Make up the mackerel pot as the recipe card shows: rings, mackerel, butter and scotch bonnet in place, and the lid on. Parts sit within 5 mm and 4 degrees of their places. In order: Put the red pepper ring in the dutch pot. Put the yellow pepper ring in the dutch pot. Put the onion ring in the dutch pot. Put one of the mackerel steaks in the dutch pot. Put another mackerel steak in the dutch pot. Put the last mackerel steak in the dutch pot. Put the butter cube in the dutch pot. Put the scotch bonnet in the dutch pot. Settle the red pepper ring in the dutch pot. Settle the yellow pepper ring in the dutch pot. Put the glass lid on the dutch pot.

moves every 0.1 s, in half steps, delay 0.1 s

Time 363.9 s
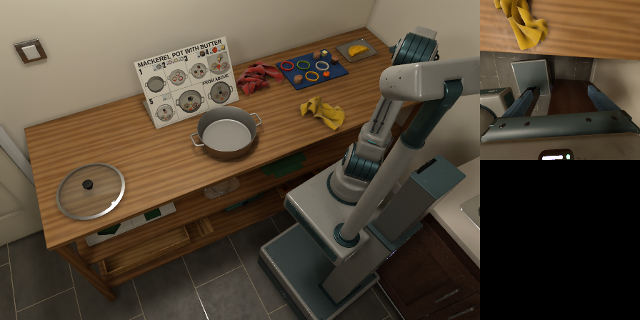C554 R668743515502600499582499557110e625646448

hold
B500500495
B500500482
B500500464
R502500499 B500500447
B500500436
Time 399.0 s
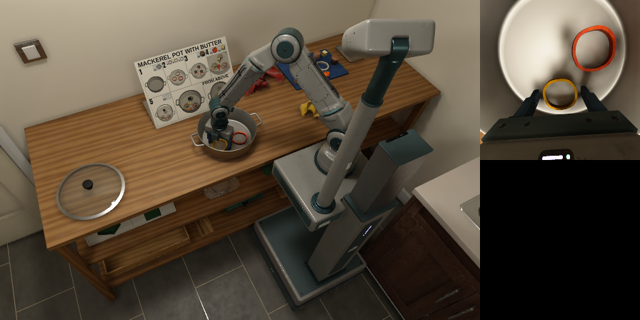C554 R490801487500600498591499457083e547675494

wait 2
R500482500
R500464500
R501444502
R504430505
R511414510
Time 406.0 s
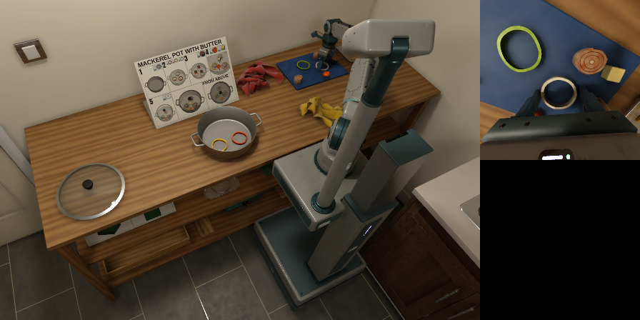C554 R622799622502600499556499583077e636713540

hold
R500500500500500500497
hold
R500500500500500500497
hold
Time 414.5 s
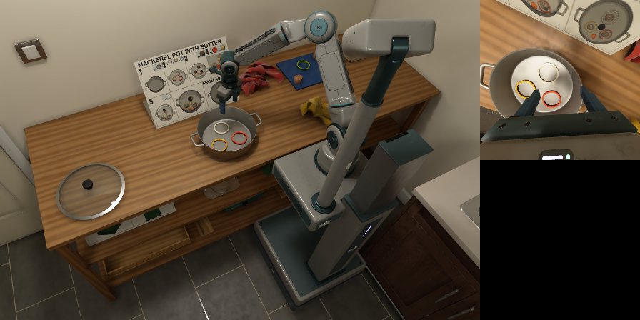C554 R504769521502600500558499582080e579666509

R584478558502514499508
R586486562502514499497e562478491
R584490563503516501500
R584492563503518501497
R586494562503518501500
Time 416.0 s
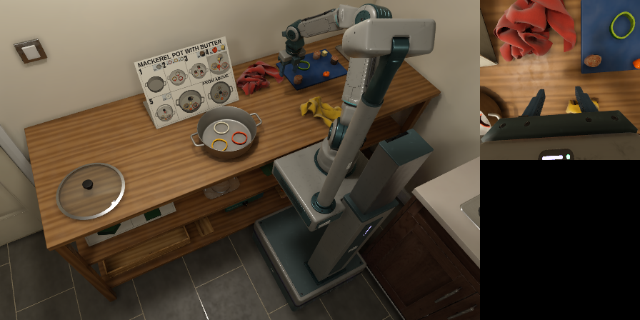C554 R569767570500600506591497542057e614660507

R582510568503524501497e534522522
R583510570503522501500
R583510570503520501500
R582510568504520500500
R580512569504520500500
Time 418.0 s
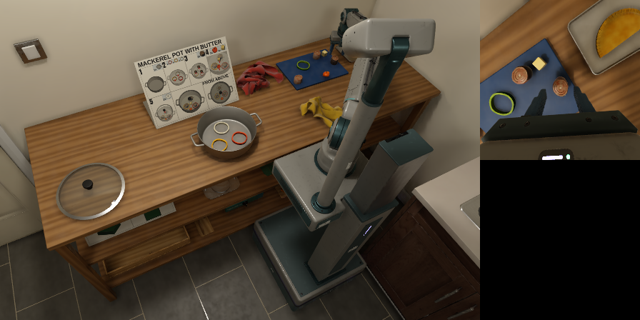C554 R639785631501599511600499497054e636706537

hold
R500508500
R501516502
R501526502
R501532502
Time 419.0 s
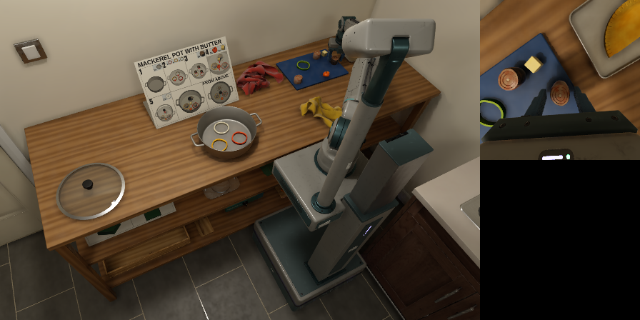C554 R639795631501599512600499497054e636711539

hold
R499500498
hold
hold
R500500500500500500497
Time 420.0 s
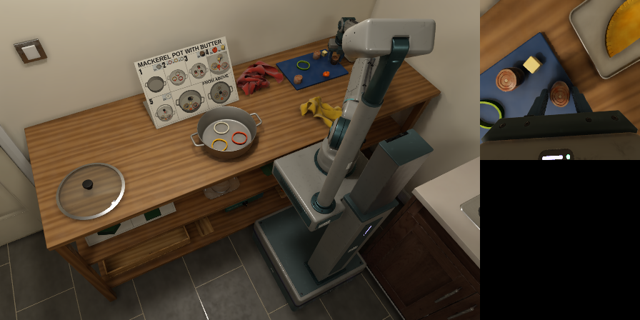C554 R639796631501599512600499497047e636712539

hold
R500498500500500500497
hold
R500500500500500500497
hold
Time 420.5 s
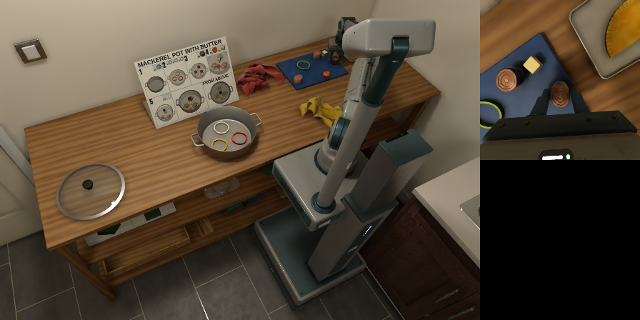C554 R639796631501599512600499497038e636712539

R500500500500500500497
hold
R500500500500500500497
hold
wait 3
R499482498
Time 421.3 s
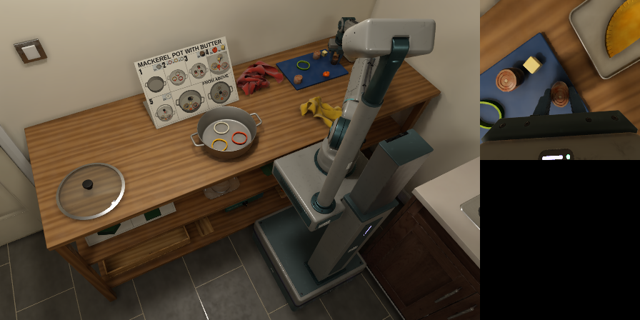C554 R639796631501599512600499497033e636712539

R500462496
R497438488e508462483
R491428480
R478422466500496500500
R466420454500494500500
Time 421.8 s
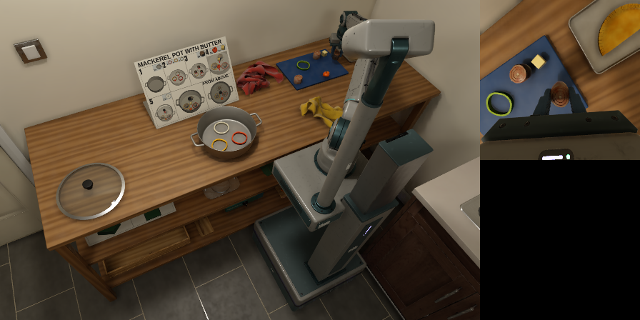C554 R638783628501599512600499497033e637700534

R449432442498486501500
R440446435498480501500
R433458431500474500500
R428464425500472500500e497432451
R425472422498470501500
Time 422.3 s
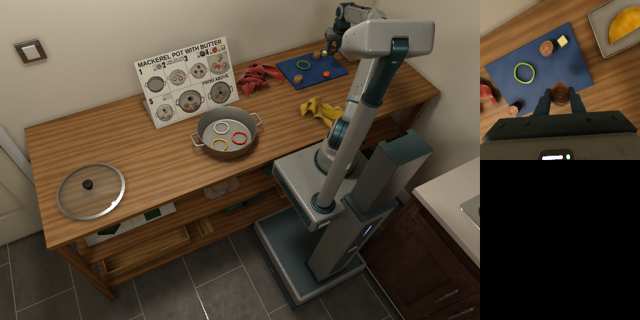C554 R624768614500599512599499512033e636682523

R425480422498466501500
R426484426498464501500
R427484428498464501500
R431488431500464500500
R433492431500464500500e494472468
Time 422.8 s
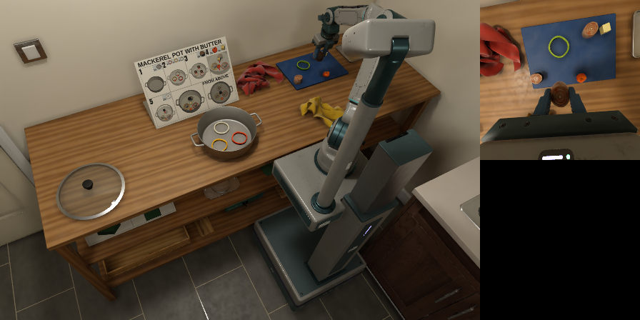C554 R605763594496599511591499541033e633668511

R432490432498464501500
R432490432498464501500
R432490434498464501500
R433492436498464501500
R439494438500464500500
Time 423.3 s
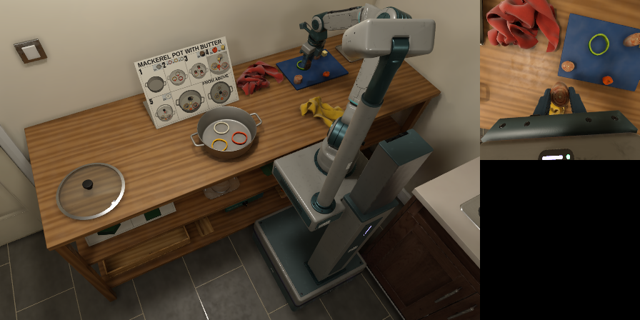C554 R586760576493599509572499569033e630661503

R439496440500464500500e493488485
R439496440500464500500
R439496440498464501500
R437496439498464501500
R436496437498464501500
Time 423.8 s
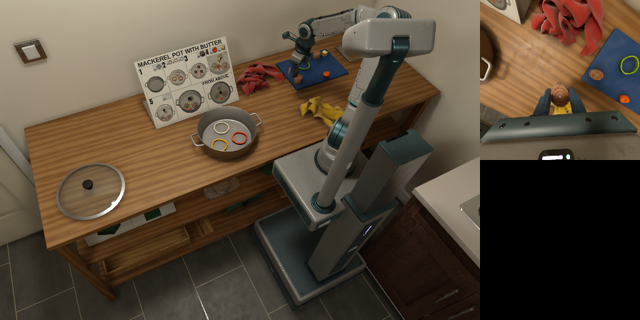C554 R568759558490599506542499591033e625656498

R436496437500464500500
R436496437500464500500
R433496436500464500500e485502505
R432496434498466501500
R432498432498464501500
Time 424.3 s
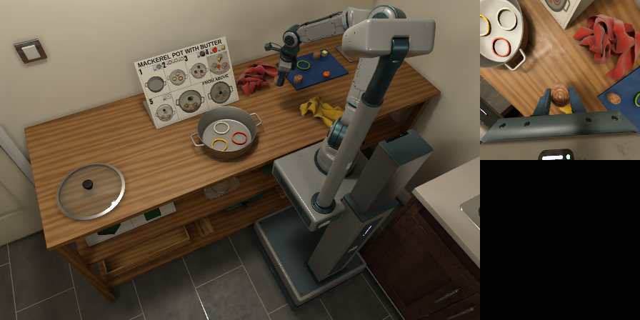C554 R550758541489599502510499599033e620656498

R429498431500464500500
R426498430501466502500
R424500429499466503500
R424500429498468501500
R422500430500470500500e448512526
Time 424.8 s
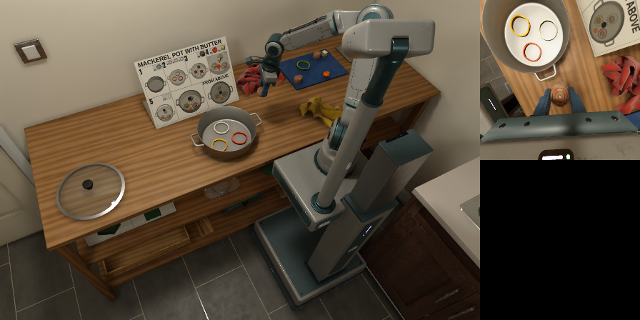C554 R530758523488599498478499597033e610657502

R422500426500472500500
R424504425500474500500
R422510426500480500500
R420516427500488500500
R422522430498494501500
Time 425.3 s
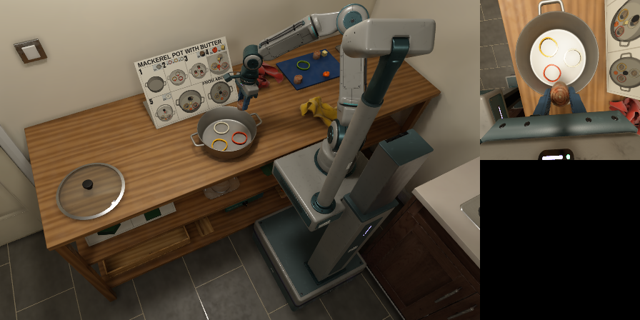C554 R511759505490599496457499590033e596660506

R426532435e419526506
R435550444501500502500
R448570453
R464588470
R481596487e439546517
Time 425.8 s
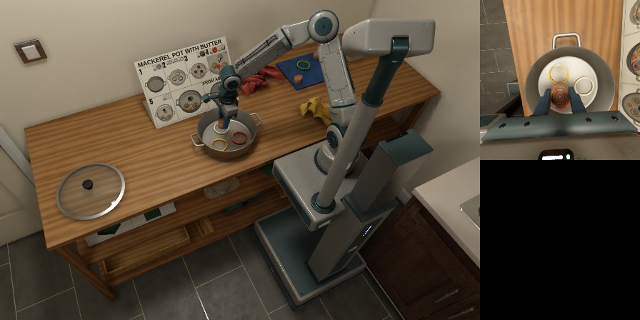C554 R493771489490599496455499589033e573667507

R492588497
R497574499
R500554500
R502538499
R503518501
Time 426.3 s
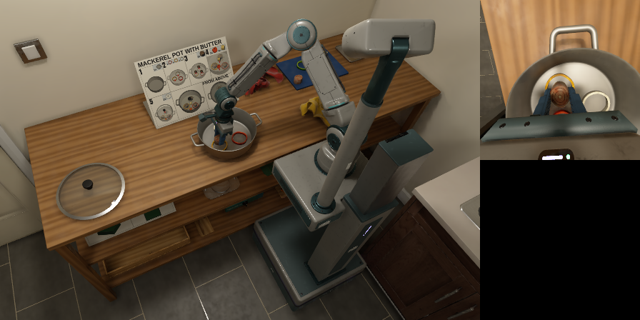C554 R490792487489599496455499589033e560677510

hold
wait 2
R500500500
hold
R500502500
R501504502
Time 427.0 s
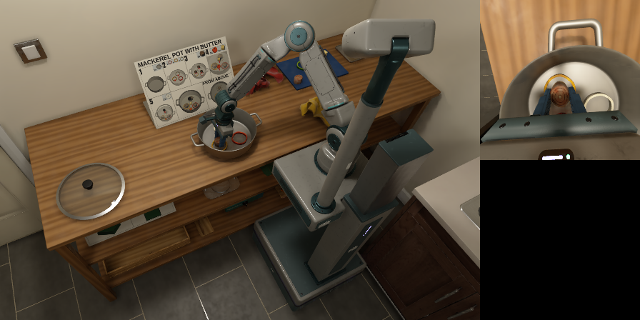C554 R490795487489599496455499589033e559678510

R501506502
R501506502
R500504500
R500504500
R500504500
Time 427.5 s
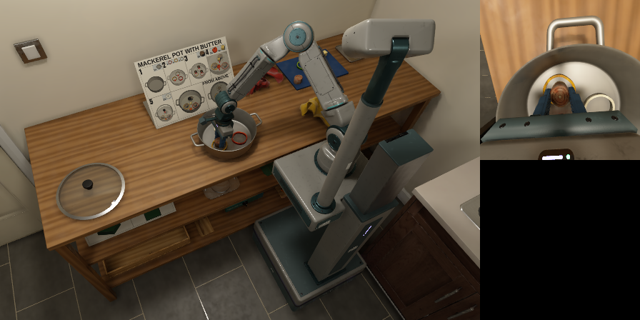C554 R490796488489599496455499589033e559678510

R500504500
R500504500
R500506500
R500506500
R500504500
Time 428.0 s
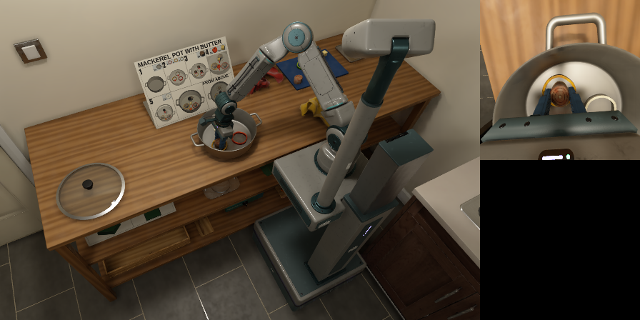C554 R490797488489599496455499589033e558679511

R500504500
R500504500
R500500500
hold
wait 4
R502500499500500500518
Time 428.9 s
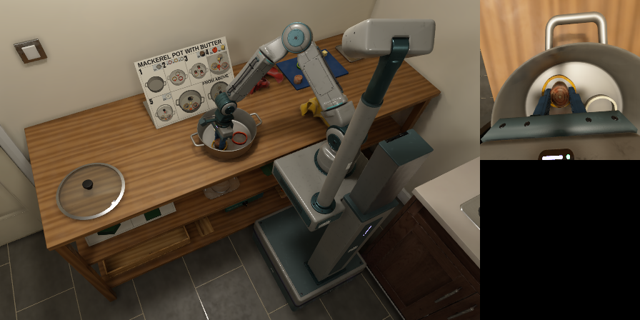C554 R490798488489599496455499589033e557679511

hold
hold
hold
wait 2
R500484500
R500464500
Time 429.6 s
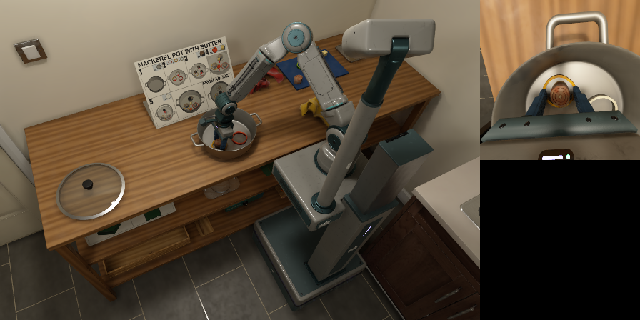C554 R490798488489599496455499589051e557679510

R501446502
R503434507
R511420515
R522410523
R539418537
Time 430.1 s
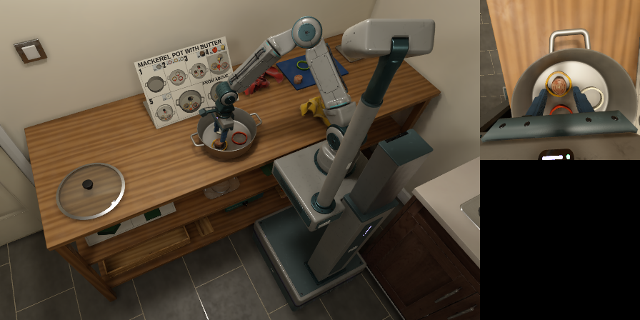C554 R491783489489599496455499589051e566672509

R553434553499498498500e580470507
R565454565501498497500
R570472571501498497500
R572482570501498497500
R572488575501498497500e569496512
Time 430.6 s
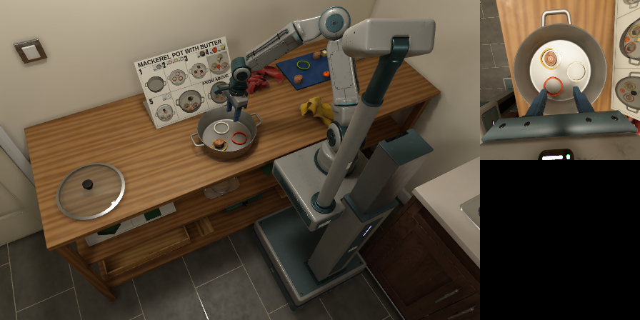C554 R505767503490599496454499589051e587663509

R572494575501498497500
R570496576502498495500
R570498576502498495500
R573502579503498497500
R576506580503498497500e556510512
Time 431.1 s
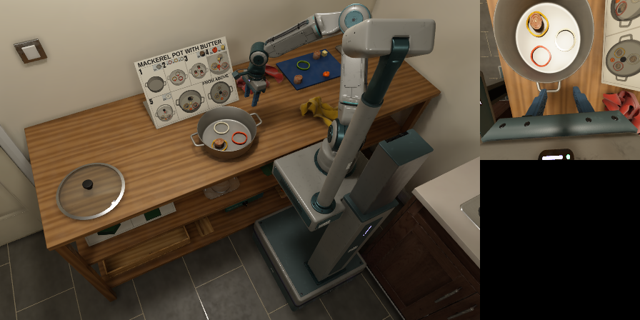C554 R526765525493600497452499588051e607663511

R573506579503498497500
R570508576502498495500
R569512574502498495500
R570512576503498497500
R572510579503496497500
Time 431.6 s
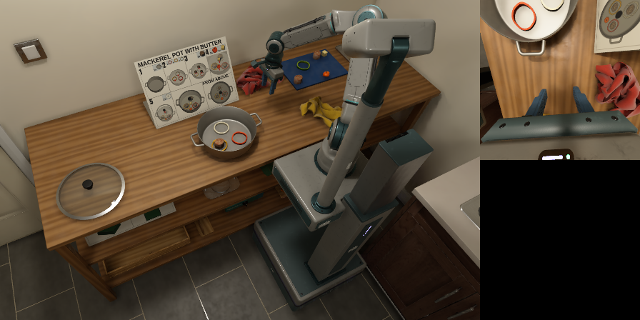C554 R544767544497600499450499587051e617666514

R573512579e541526517
R570516576503498497500
R565518576503498497500
R563518575503498497500e529532524
R562524577503498497500
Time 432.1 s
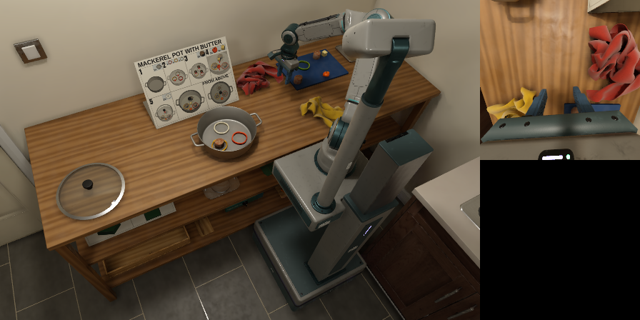C554 R563771564499600501448499585051e627672518

R563528579
R561530575501500497500
R560532569
R552534560
R541534547502500499500e516540521
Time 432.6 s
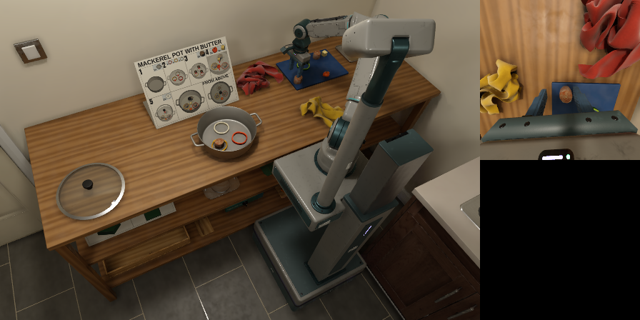C554 R580778584501600501447500585051e633683525

R525532530
R514528516
R505516506
R501506502
hold
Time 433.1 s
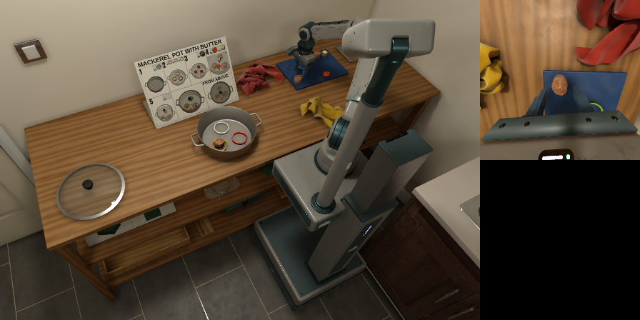C554 R586786592501600502447499585051e636690529

hold
R500510500
R497522499
R497534499
R499540498
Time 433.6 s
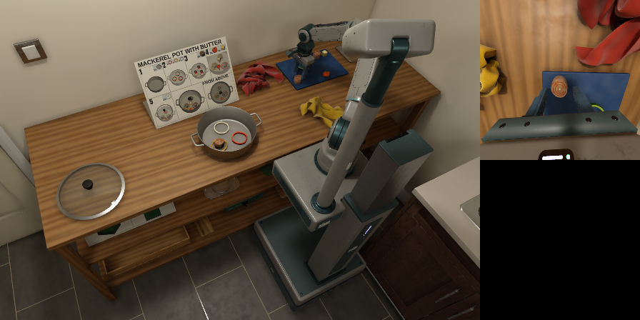C554 R586789592502600502447499585051e636691530

R499536498
R500528500
R500516500
hold
hold
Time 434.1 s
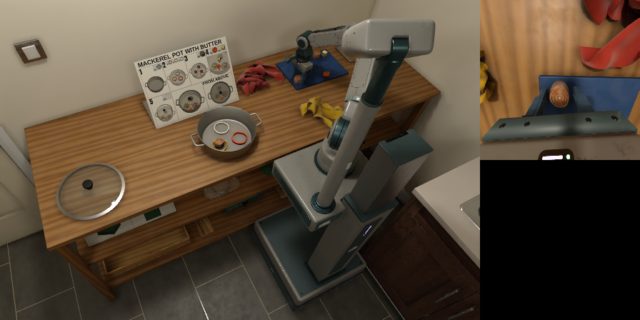C554 R586796592502600502447499585051e635695532

hold
R501500502500500500497
R500500500500500500496
R500500500
R500500500500500500497
hold
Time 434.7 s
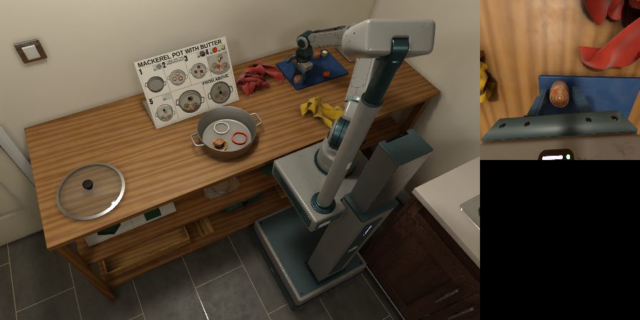C554 R586796592502600502447499585044e635695533

R500500500500500500497
hold
R500500500500500500497
hold
R500500500500500500497
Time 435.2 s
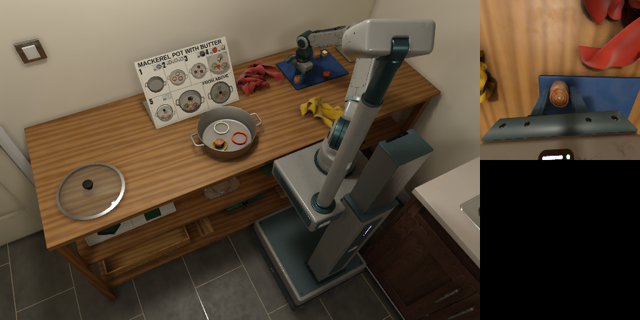C554 R586796592502600502447499585038e635695533

hold
R500498500500500500497
hold
hold
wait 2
R502484499
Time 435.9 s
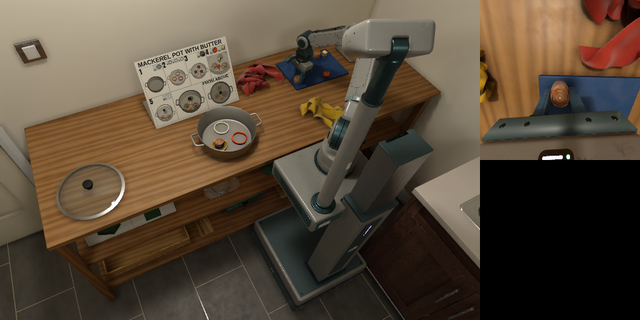C554 R586796592502600502447499585034e635695533

R501466497
R497446493
R492434486e505466478
R482424475
R469422461
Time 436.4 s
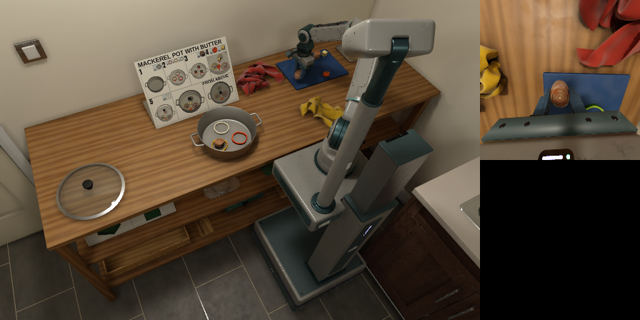C554 R585784590502600502447499585034e635686527

R454430446
R440444437500502500500
R436458432
R433466430498502501500e474464477
R430474429498502501500
